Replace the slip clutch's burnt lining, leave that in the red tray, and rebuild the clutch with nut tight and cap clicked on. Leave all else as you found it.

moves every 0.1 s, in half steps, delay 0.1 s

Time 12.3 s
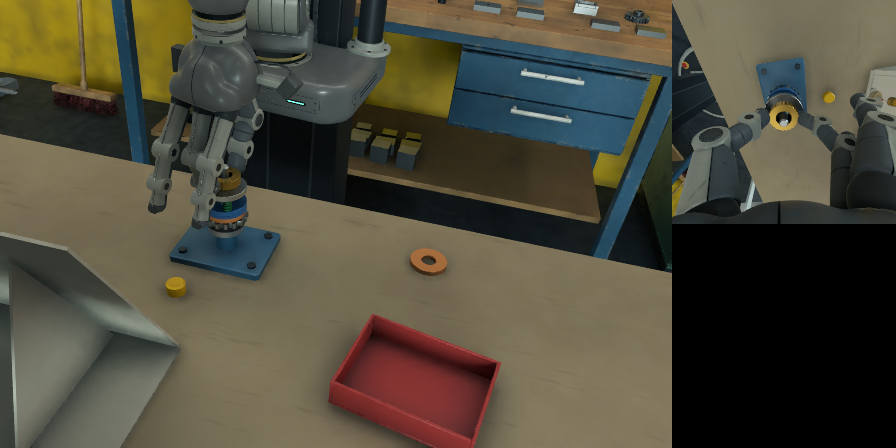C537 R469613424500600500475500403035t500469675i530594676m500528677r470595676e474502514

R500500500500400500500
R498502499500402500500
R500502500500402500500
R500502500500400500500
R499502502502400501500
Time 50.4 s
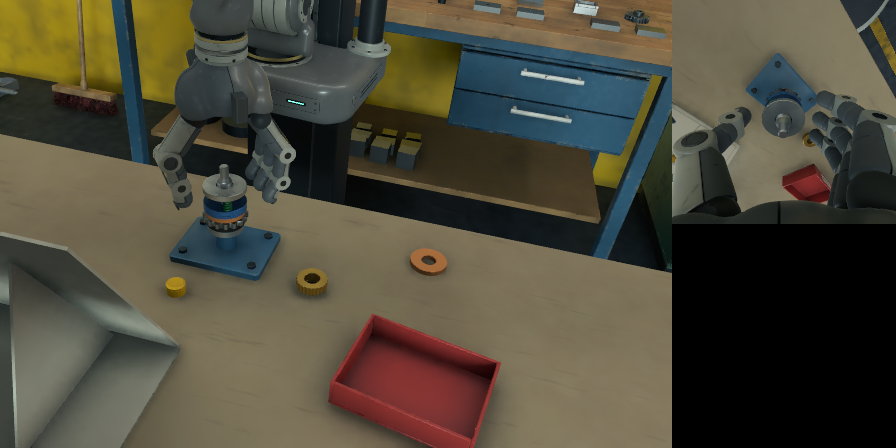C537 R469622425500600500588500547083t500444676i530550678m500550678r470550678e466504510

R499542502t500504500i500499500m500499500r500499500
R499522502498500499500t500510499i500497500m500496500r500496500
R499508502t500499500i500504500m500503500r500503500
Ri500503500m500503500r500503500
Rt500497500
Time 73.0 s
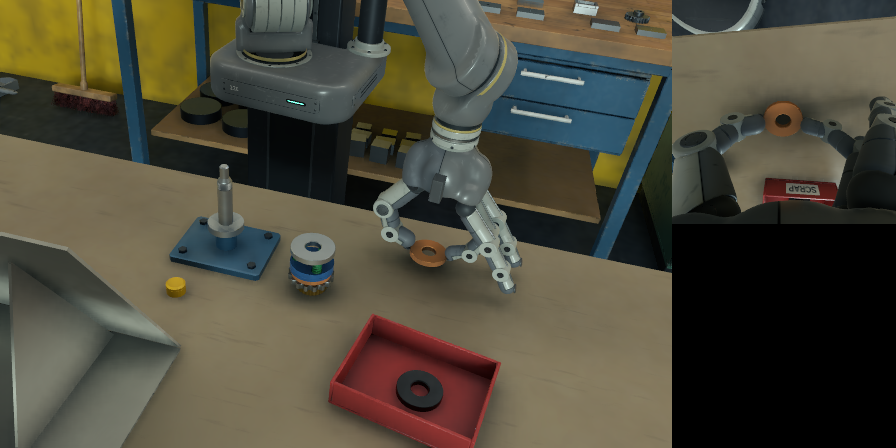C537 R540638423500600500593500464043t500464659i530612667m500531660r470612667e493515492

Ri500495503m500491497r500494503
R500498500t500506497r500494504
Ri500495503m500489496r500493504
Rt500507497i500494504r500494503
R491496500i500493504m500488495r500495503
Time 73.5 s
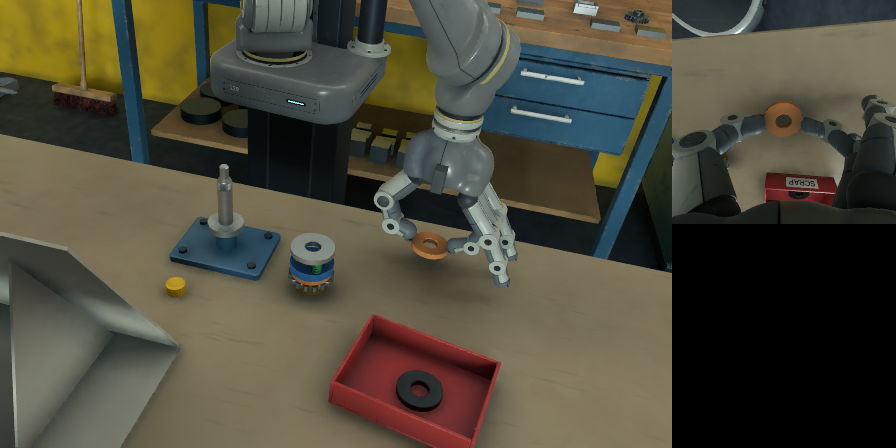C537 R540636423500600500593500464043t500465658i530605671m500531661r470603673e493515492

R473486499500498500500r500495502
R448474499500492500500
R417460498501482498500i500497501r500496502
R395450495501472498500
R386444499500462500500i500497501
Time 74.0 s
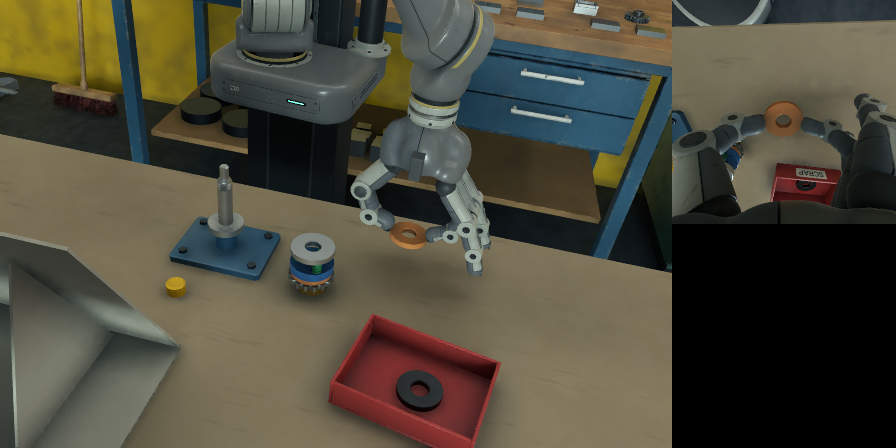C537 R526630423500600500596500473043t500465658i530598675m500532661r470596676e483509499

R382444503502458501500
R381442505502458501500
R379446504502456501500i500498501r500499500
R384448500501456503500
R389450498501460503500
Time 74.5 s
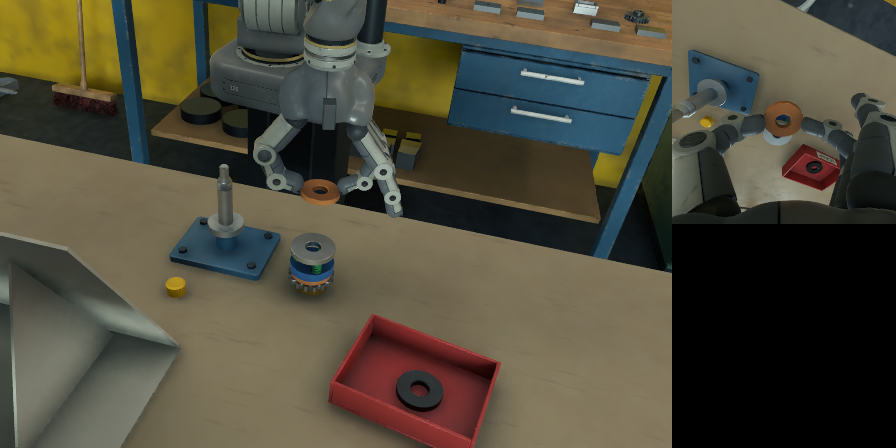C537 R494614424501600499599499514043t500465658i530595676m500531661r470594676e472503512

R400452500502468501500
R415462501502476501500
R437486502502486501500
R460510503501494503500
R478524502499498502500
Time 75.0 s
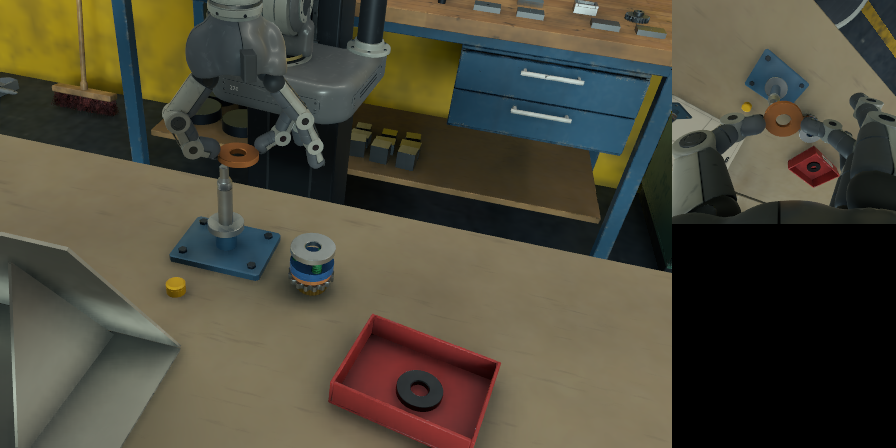C537 R471606424501600500593500537043t500465658i530594676m500531661r470594676e468501516

R493528501
R499526502500500500500
R502520501
hold
R500502500
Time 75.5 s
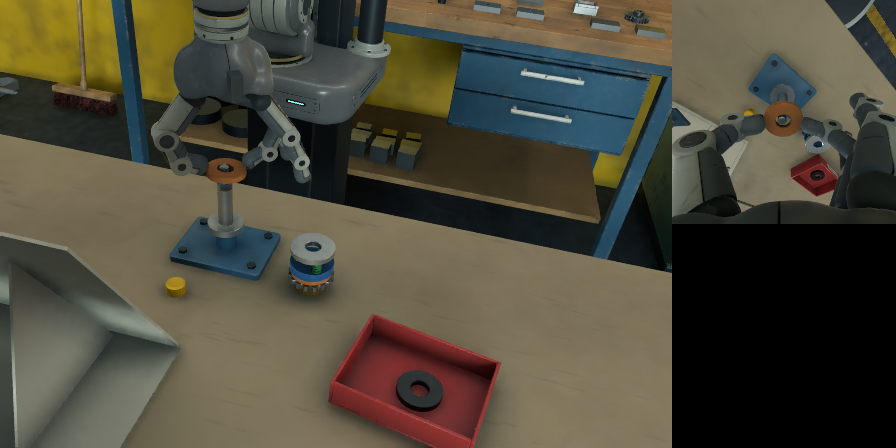C537 R469612425500600500593500537043t500465658i530594676m500531661r470594676e467502514

hold
hold
R497502501
R496506503
R496508503
R497508501
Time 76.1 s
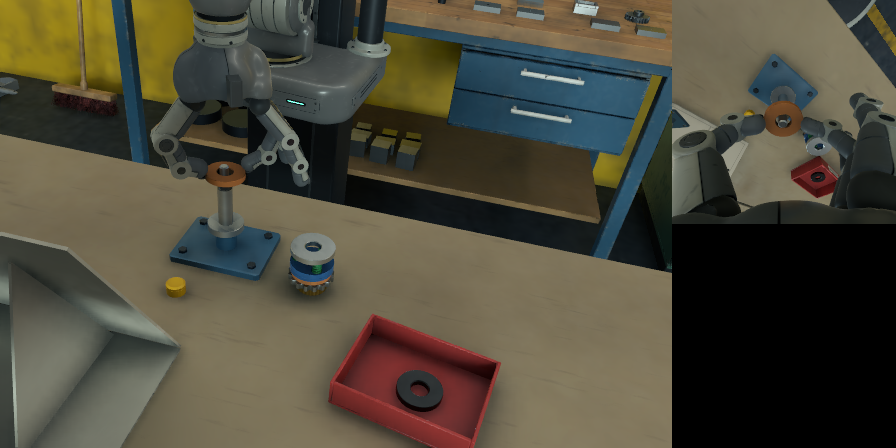C537 R469614425500600500593500537043t500465658i530594676m500531661r470594676e467502514

R498508499
R498508499
R500510500
R502516501
R502528501e505504487
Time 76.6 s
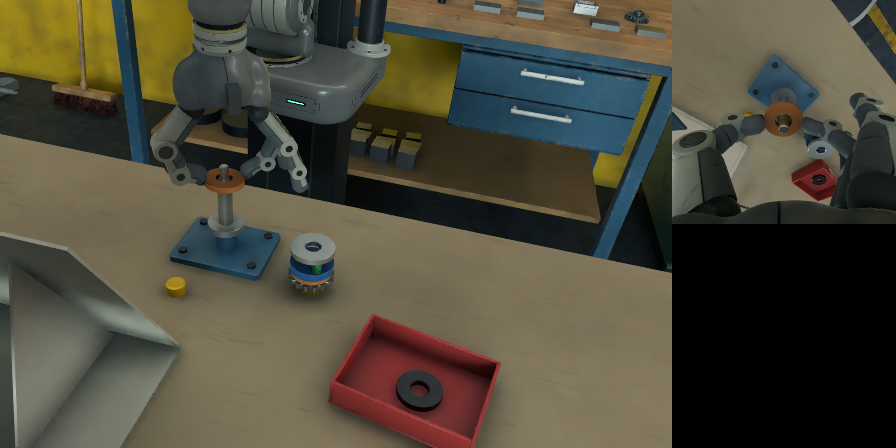C537 R469617425500600500593500537043t500465658i530594676m500532661r470594676e467503513

R500538500
R502540501
R503538499
R502538501
R499538502
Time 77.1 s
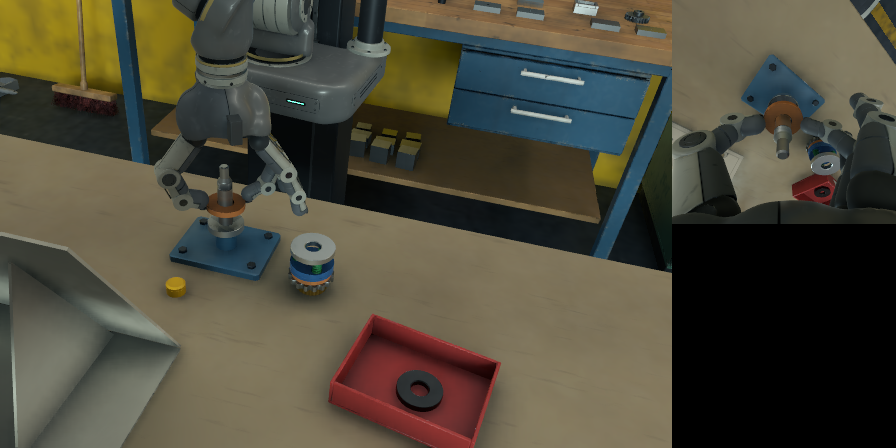C537 R469627425500600500593500537043t500464658i530594676m500531660r470594676e466505508

R499528502
R500518500
R500508500
hold
hold
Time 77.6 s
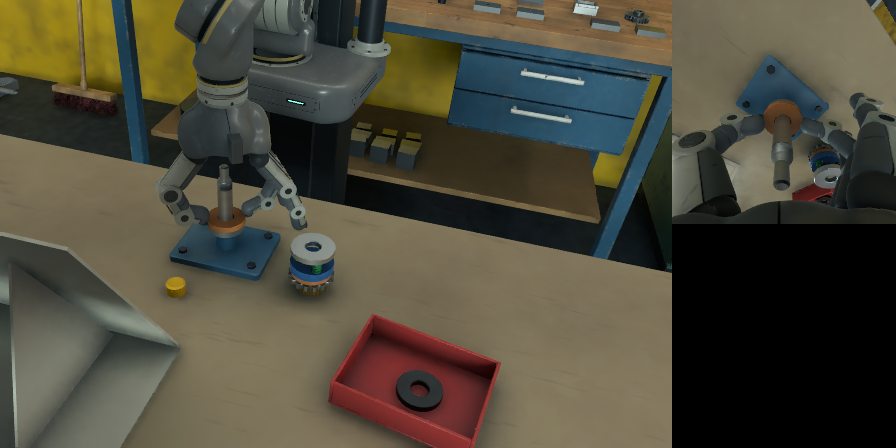C537 R469632425500600499593500537044t500464658i530594676m500531659r470594676e466506506

Rt500506500m500491500
Rt500494512i500499501m500507512r500499501
Rt500472520i500498501m500532521r500498501
Rt500451517i500497501m500554518r500497501
Rt500453507i500497501m500549506r500497501
hold
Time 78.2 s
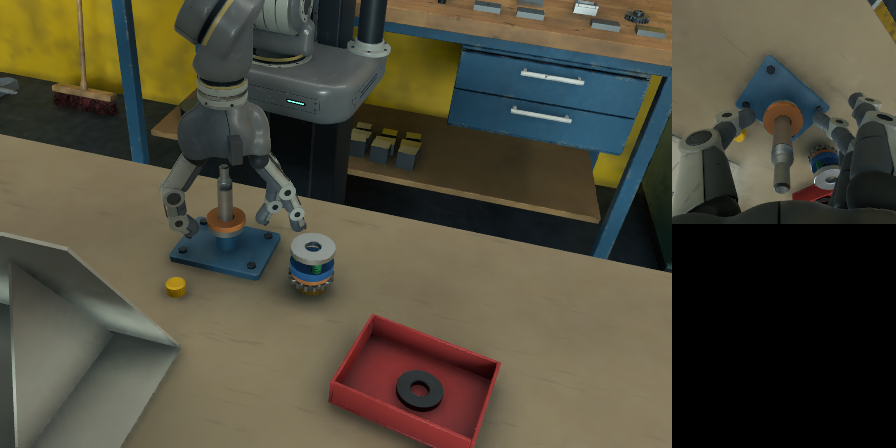C537 R469632425500600500593500537118t500430679i530592678m500572681r470592677e466506505

Rt500486498
Rt500494498m500503499
Rt500497499
R499490502t500508499i500491500m500492499r500491500
R497472501t500511500i500488500m500488500r500487500
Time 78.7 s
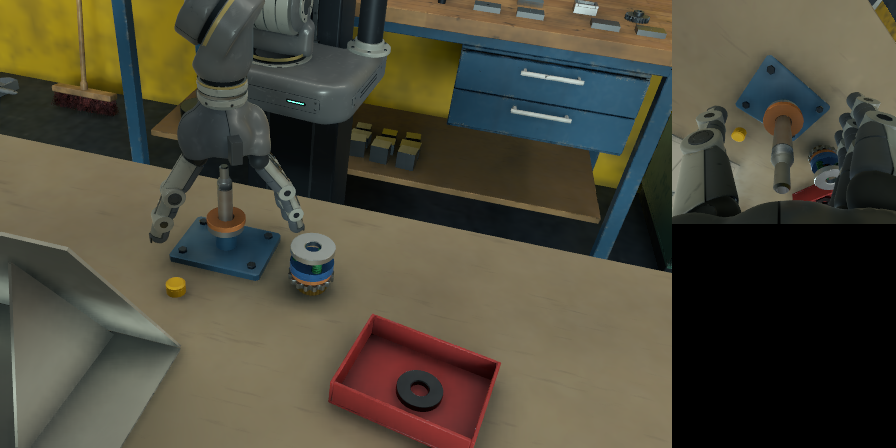C537 R469632425500600500593500537152t500409676i530590678m500590678r470590678e466505506

R499452502t500511500i500489500m500489500r500488500
R501438503t500509500i500489500m500489500r500489500
R505442498t500507500i500489500m500489500r500488500
R515460494t500506500i500489500m500489500r500488500
R533482482502496501500t500506499i500489500m500489500r500488500
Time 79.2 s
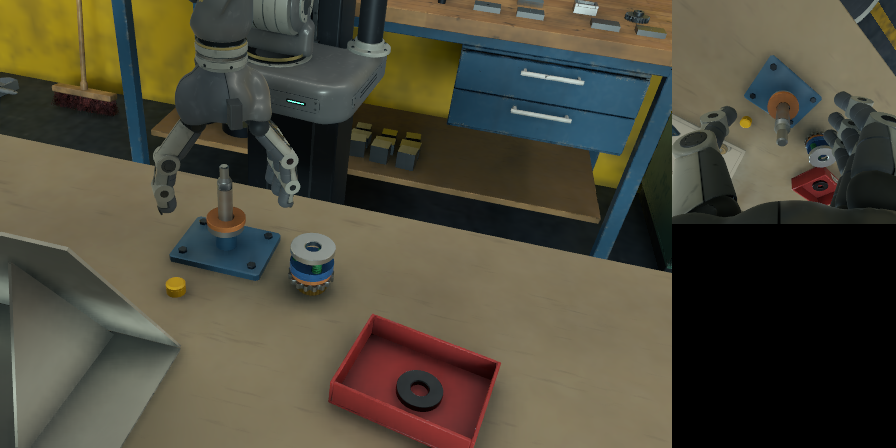C537 R469618425500600499593500537123t500424677i530571678m500570678r470569678e468503512

R556502469502492501500t500507499i500489500m500489500r500488500
R575512459500490500500t500508499i500489500m500489500r500488500
R590512453500488500500t500509500i500489500m500489500r500490500
R588510452500488500500t500510500i500496500m500496500r500495500
R576510457498490499500t500510500i500495500m500495500r500497500
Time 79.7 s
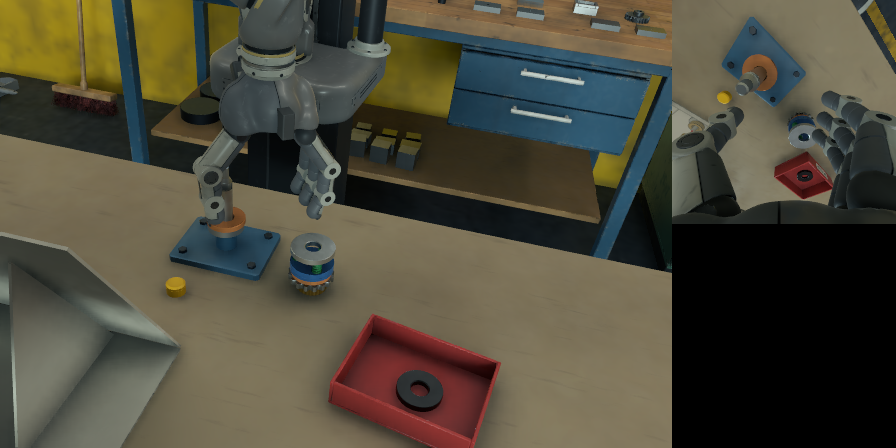C537 R488619415500600500589500545096t500434676i530554678m500554678r470552678e471508500

R556510469498494499500t500511500
R537506479t500501500i500498500m500498500r500497500
R519502486t500511499i500492499m500492499r500492499
Rt500504500i500499500m500499500r500499500
Rt500501500
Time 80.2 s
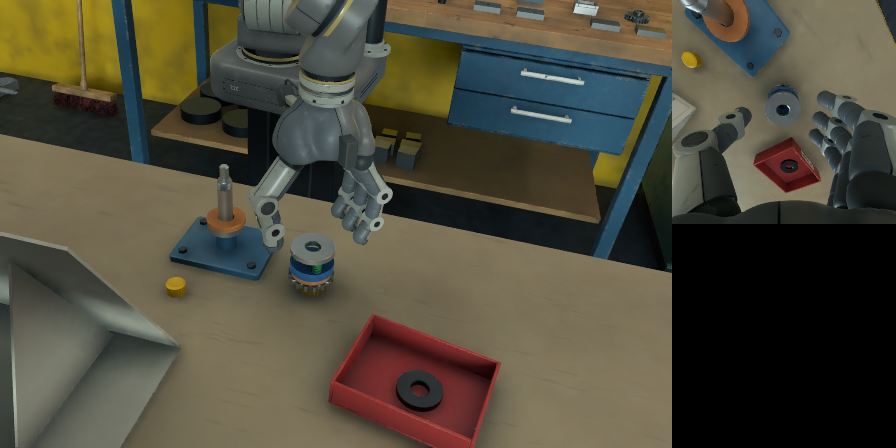C537 R499621408500600500588500548079t500446676i530548678m500548678r470547678e474511494

Rt500501500m500503500r500504500
R500500500t500501500
R498510499t500501500
R498528499
R496544500
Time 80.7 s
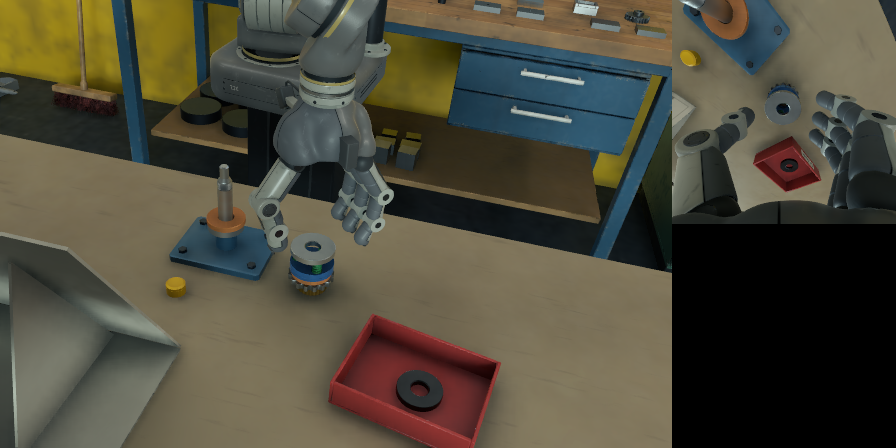C537 R499622408500600499587500548079t500447676i530550678m500550678r470550678e473512493

R496554500
R497556501
R499550502
R499540502
R499528502
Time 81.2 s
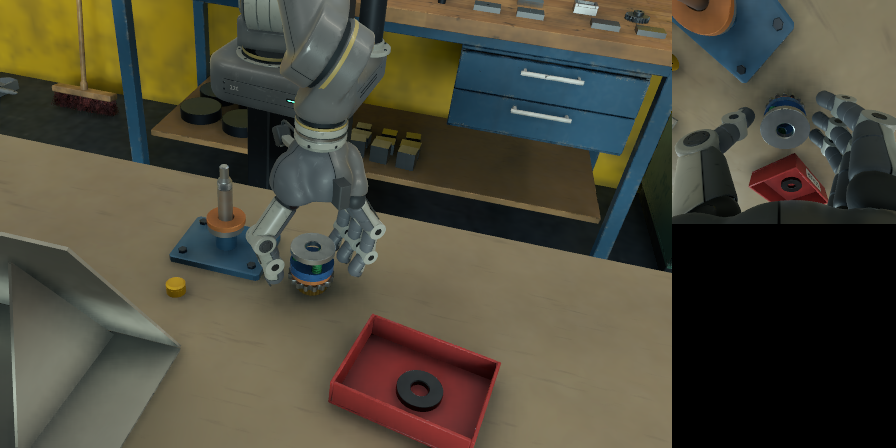C537 R498636408500600500588500548079t500447676i530550678m500550678r470550678e473516488

R497516501
hold
hold
hold
R502498501t500505500i500495500m500495500r500495500
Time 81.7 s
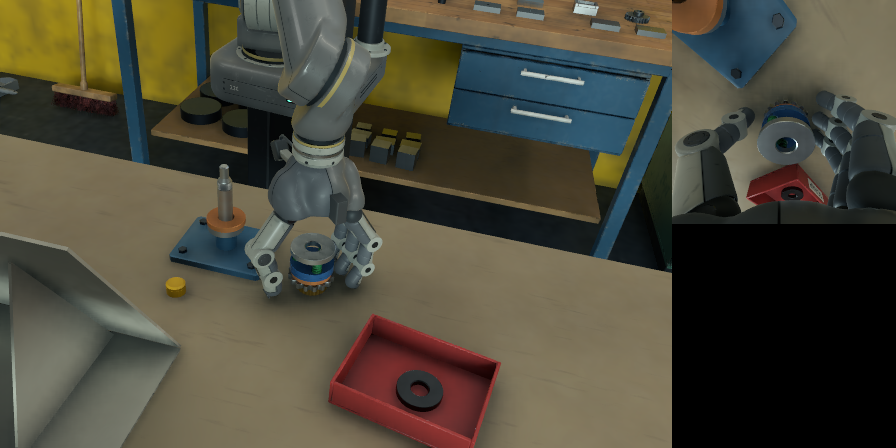C537 R498639408500600499588500548079t500447676i530550678m500550678r470550678e473516487

R504498500
R504498500t500505500i500495500m500495500r500495500
Rt500505500i500495500m500495500r500495500
Rt500505500i500495500m500495500r500495500
Rt500505500i500495500m500495500r500495500
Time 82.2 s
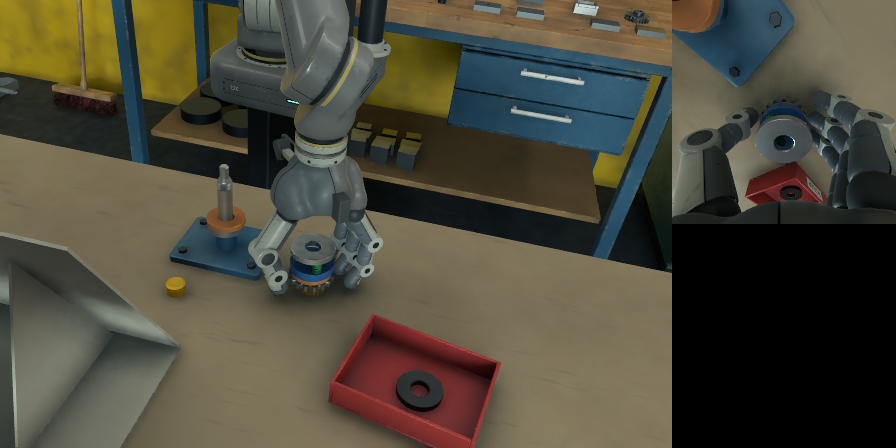C537 R499639408500600499588500548066t500454676i530543678m500543678r470543678e473516487

Rt500505500i500495500m500495500r500495500
R499500502t500505500i500495500m500495500r500495500
Rt500505500i500494500m500495500r500495500
Rt500505500i500494500m500499500r500495500
Rt500500499i500494500r500495500
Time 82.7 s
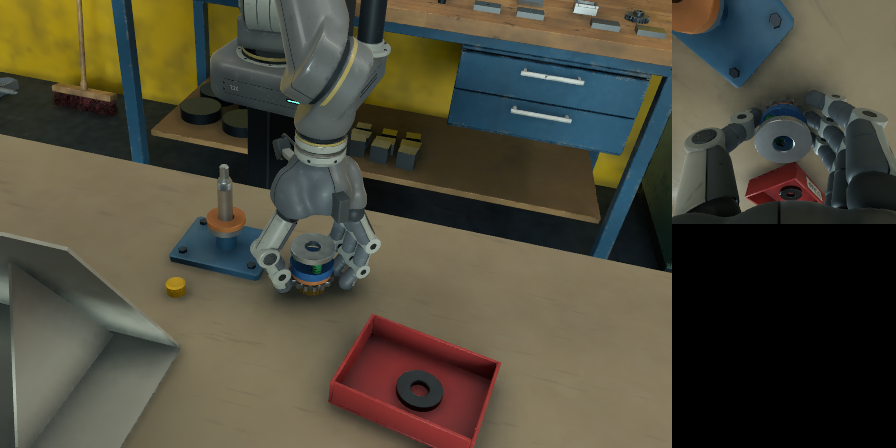C537 R499639408500600499588500548056t500459676i530535678m500539678r470536678e473516487

Ri500494500r500495500
Rt500499500i500494500r500495500
Ri500494500r500496500
Ri500494499r500496500
Ri500494500r500496500
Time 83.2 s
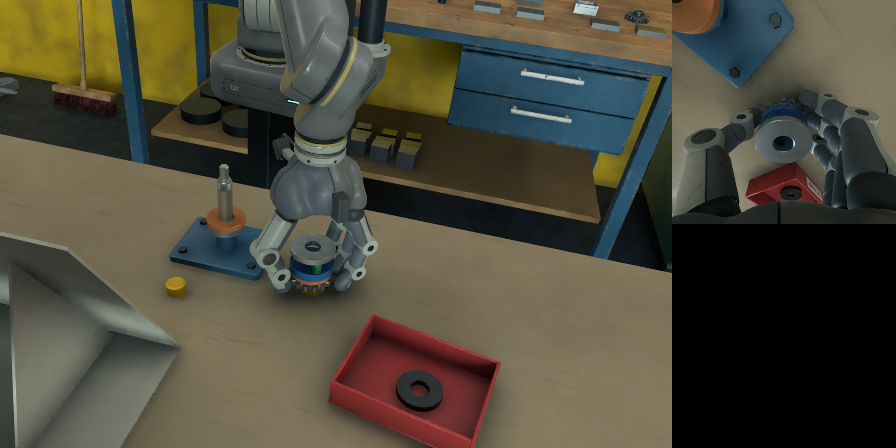C537 R499639408500600499588500548058t500458676i530527678m500539678r470529678e473516487

Ri500495500r500496500
Ri500495500r500496500
Ri500499500r500496500
Rr500496501
R500500500t500506499i500496499m500497500r500498500
Rt500518496i500490497m500491498r500493497
Rt500529492i500484495m500485497r500487495
Rt500531490i500484494m500483496r500485494
Rt500531490i500483494m500482496r500484495
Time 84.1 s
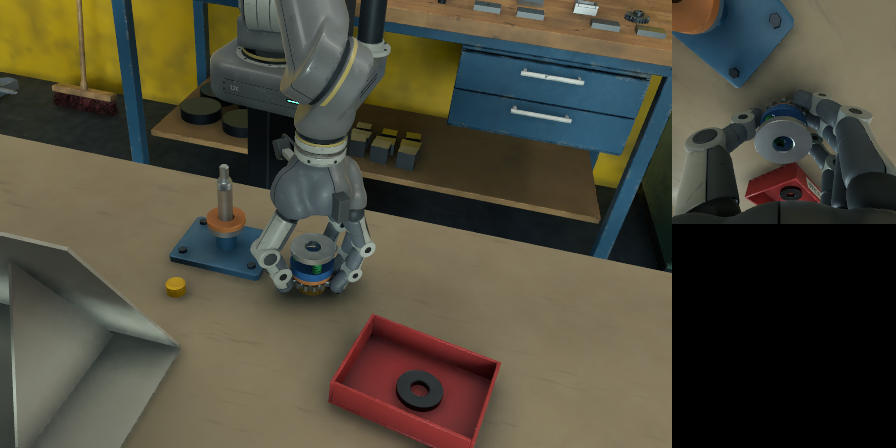C537 R499639408500600500588500548052t500462675i530520678m500537678r470523678e473516487

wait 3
R500496500
R502484501
R502468501
R495448504500498500500
R486434508
R471420516500498500500
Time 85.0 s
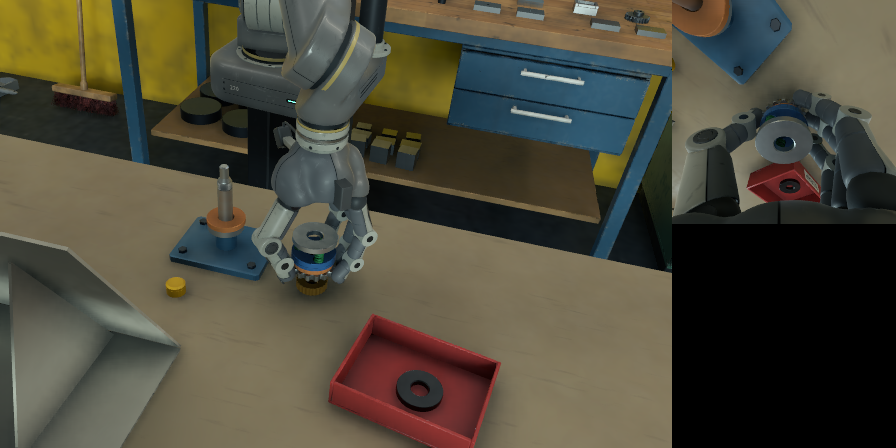C537 R498631409500600499587500549052t500462675i530520678m500537678r470523678e472513492

R456418526500496500500
R442426534500494500500
R434434537503496499500
R431440538503496499500
R431446538502496501500
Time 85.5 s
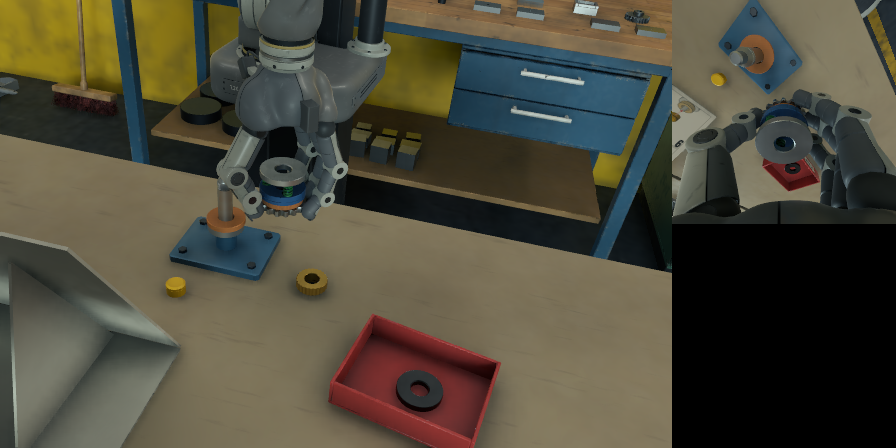C537 R484612417500600499585500552052t500462675i530520678m500537678r470523678e469504509

R438454534502496501500
R449462527
R460480519
R472498514
R483512506500498500500
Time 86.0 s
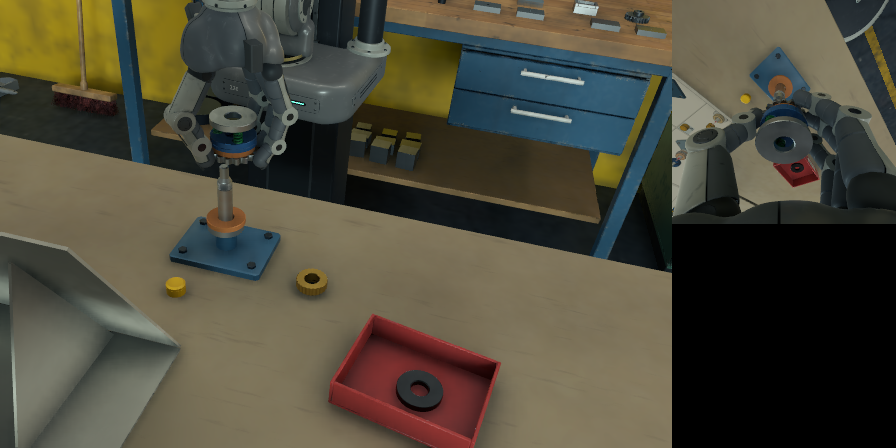C537 R470603424500600500584500555052t500462675i530520678m500537678r470523678e468501518

R492516502
R496510503502500501500
R499502502
hold
hold
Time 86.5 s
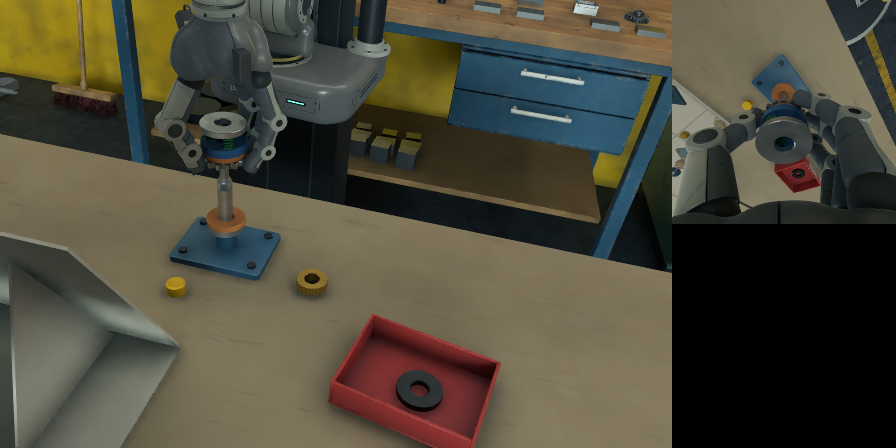C537 R468606425500600500583500555052t500462675i530520678m500537678r470523678e468501517

R500508500
R499518497
R499522497
R498522499
R499518502
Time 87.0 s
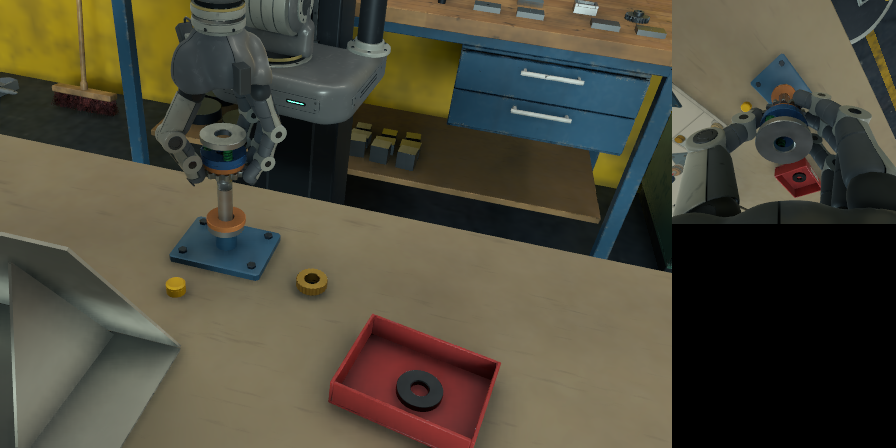C537 R468611425500600500583500555052t500462675i530520678m500537678r470523678e467502514

R499514502
R502514501
R503514499
R503514499
R500514500
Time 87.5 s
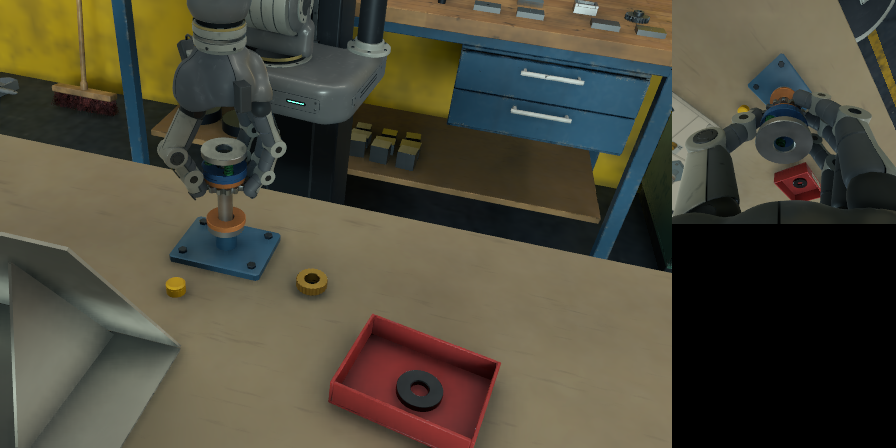C537 R468616425500600500584500555052t500462675i530520678m500537678r470523678e466503513

R500520500
R501528503
R499530502
R499528502
R498528504
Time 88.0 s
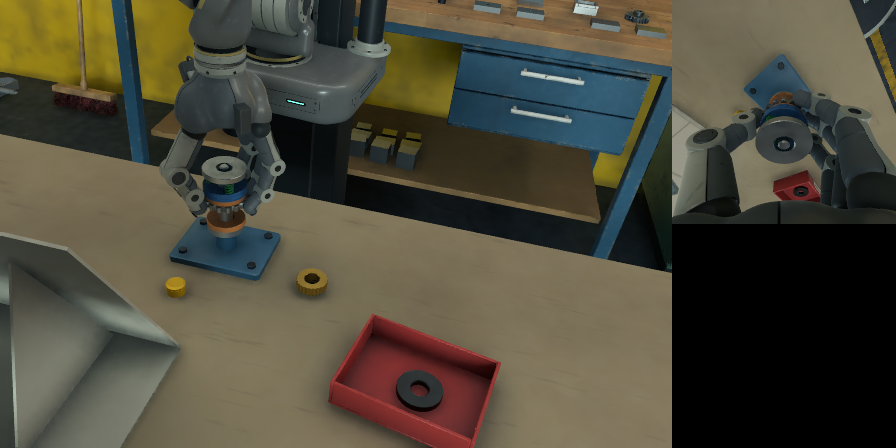C537 R468624425500600500583500555052t500462675i530520678m500537678r470523678e465504509

R498526504
R499522502
R499516502
hold
R499502502
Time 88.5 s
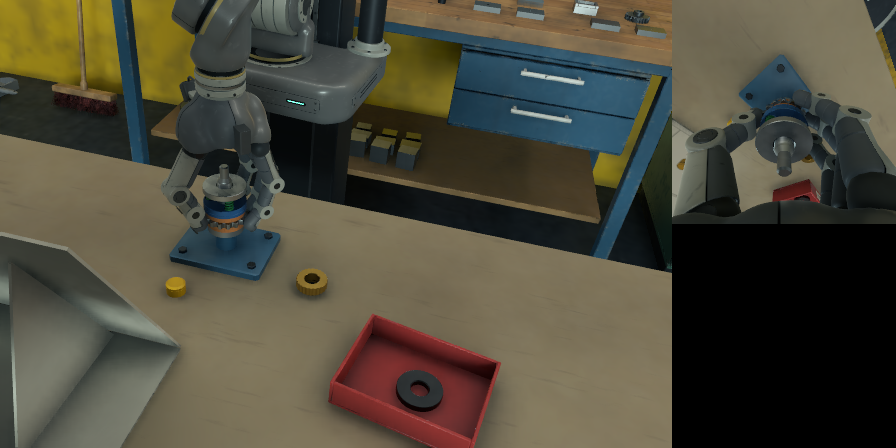C537 R468629425500600500583500555052t500462675i530520678m500537678r470523678e464505507

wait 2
R499504502t500519495i500495499m500485497r500494498
Rt500505503i500512504m500502503r500511503
Rt500479508i500560504m500521505r500559503
R499504502500500500500t500457504i500589489m500545502r500590486
Rt500452498i500576482m500547497r500582476
Rt500465494i500543481r500547476
R500500500t500480494i500519488r500519486
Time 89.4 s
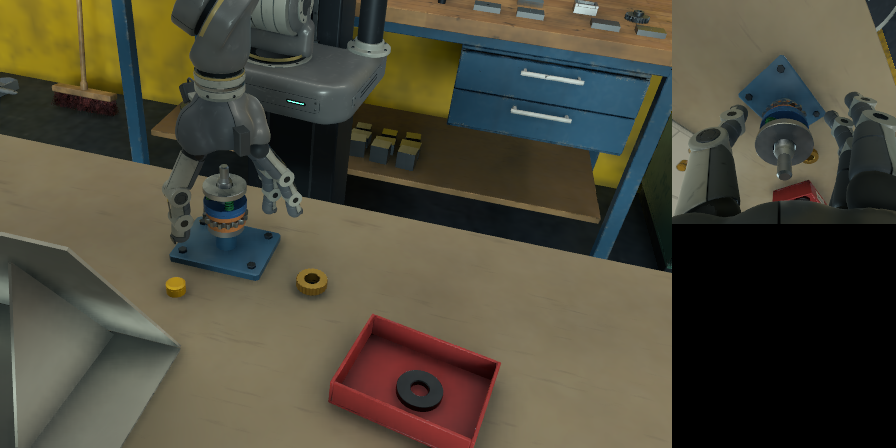C537 R468629425500600500583500555138t500422681i530606671m500583681r470614666e464505507

Ri500512491
Ri500507494r500504496
R500488500t500505499i500507494m500492500r500503497
R500468500t500511500m500489500
R500452500t500510499m500489499
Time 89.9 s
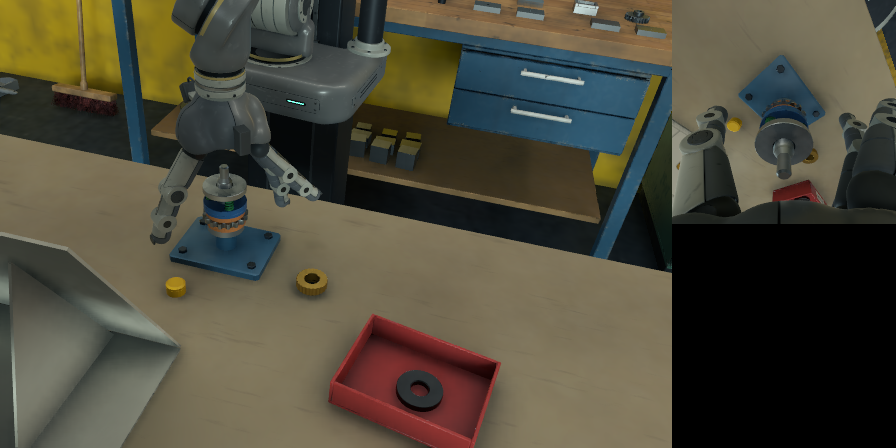C537 R468628425500600500583500555148t500413677i530622660m500585679r470622660e465504509

R502442501t500509499m500490499
R507452495t500507499m500489499
R518476487t500506500m500488500
R537506479t500506500m500488500
R558532470500498500500t500507500m500487500
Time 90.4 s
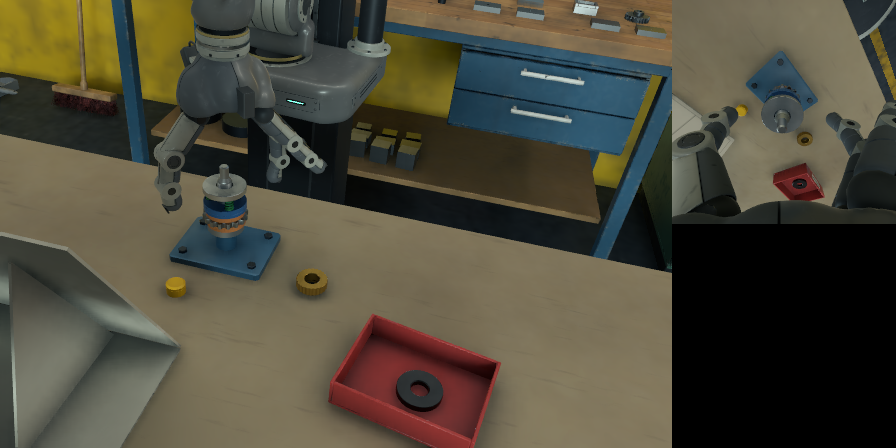C537 R471617423500600500584500555118t500425676i530625657m500567678r470621660e466504510

R576546462t500508499m500488500
R588552457500498500500t500508499m500488500e522530435
R586550456t500509499m500488500
R572544460498498499500t500509500m500488500
R551532469498498499500t500510500m500495500
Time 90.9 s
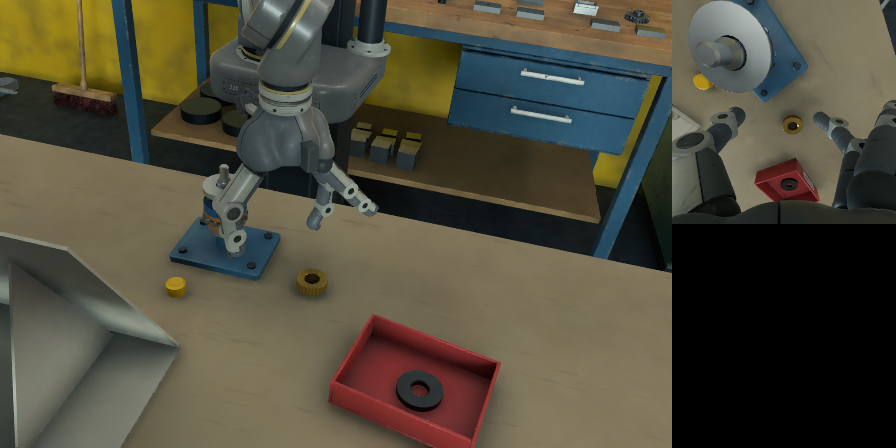C537 R492630412500600501583500556088t500437675i530625657m500548678r470621660e471512493

R532522479498498499500t500510500m500495500
R518512487t500510500
Rt500511500m500497500
R500500500t500501500
Rt500507500i500498502m500486498r500502499
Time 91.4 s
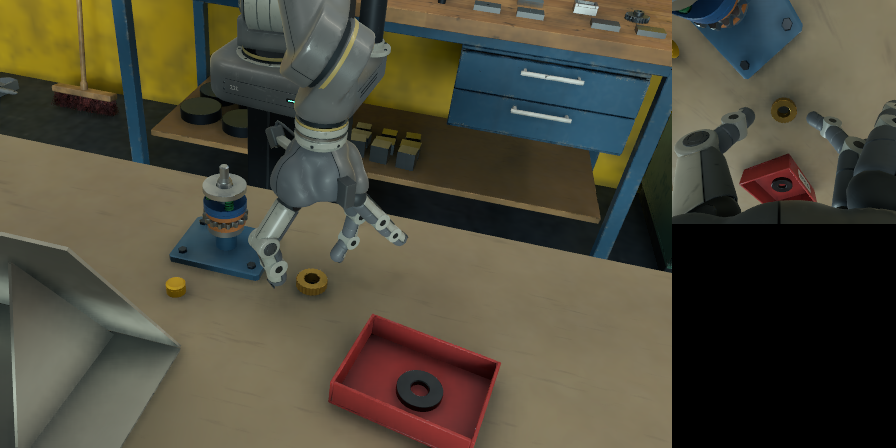C537 R499634408500600500582500557068t500450676i530625657m500542678r470621660e473515489

Rt500503500i500499500m500499500r500503497
Rt500505500r500503497
R500506500t500502500i500501499m500503501
R504522497t500504500i500503497m500503500
R504532497i500503497m500502500
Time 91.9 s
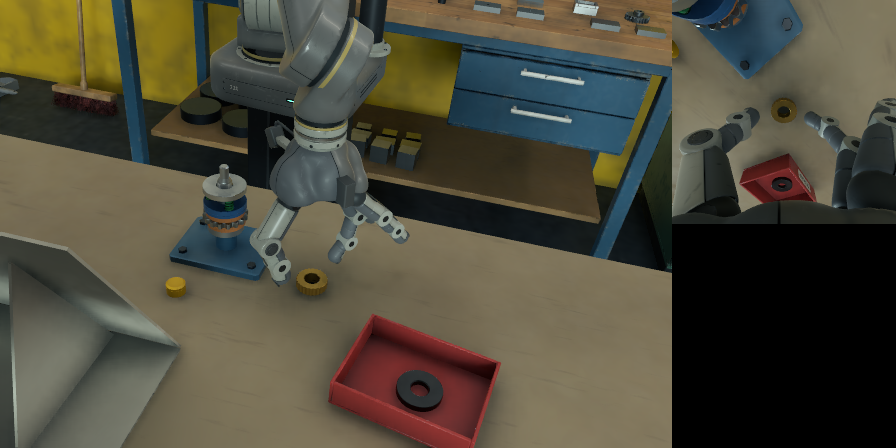C537 R499635408500600500582500557061t500454676i530620661m500539678r470624657e473516488

R501528498i500505496
R499516502i500503497
hold
R500502500i500505496
Ri500503497
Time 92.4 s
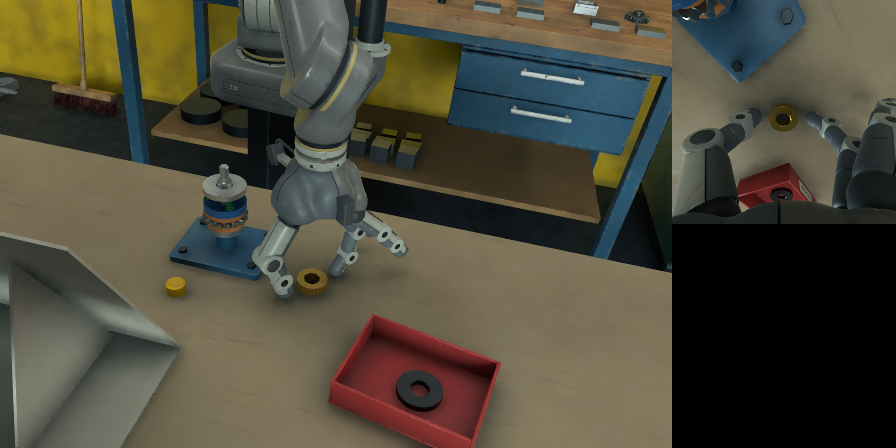C537 R499640408500600500582500557060t500457676i530620661m500541678r470624657e473517486

R500500500
Rt500507500i500504496m500493500
R500500500t500512500m500488500
Rt500512500m500488500
Rt500504499m500494499
Rt500516496i500502498m500477493r500495504
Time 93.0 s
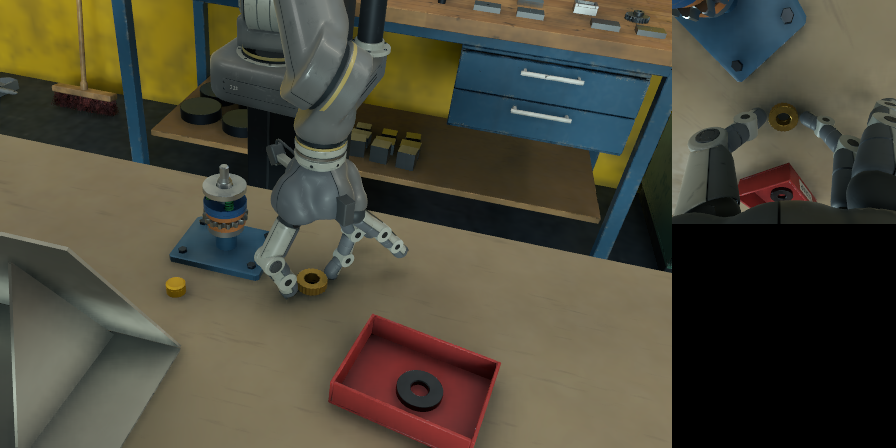C537 R499640408500600500582500557040t500467676i530620661m500530678r470624657e473517486

Rt500526491i500498502m500463484r500493506
Rt500529489i500494504m500460481r500492506
R500502500t500528490i500493505m500462483r500492506
Rt500526491i500493505m500464484r500492506
Rt500524492i500492505m500465486r500492505
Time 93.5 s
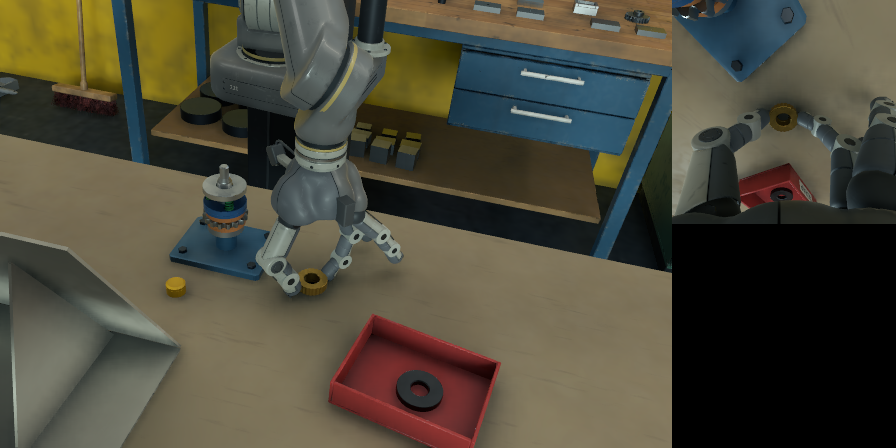C537 R499640408500600500582500557035t500469675i530613667m500527677r470615665e473517486

R502494501t500523492i500492505m500466486r500492505
R502478501i500493504m500467487r500492505
R497456501t500522493i500493504m500468487r500492505
R490430501t500521493r500492505
R480412507i500495502m500469488r500492504
